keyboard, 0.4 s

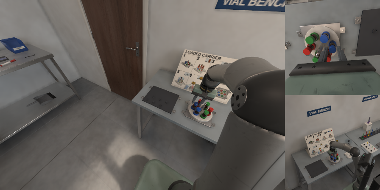R 348 476 386, 0 100 0, -85 0 52, 31. Base. Camera 556, 0 72 69, 100 0 0

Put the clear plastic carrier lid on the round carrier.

> d2 r24
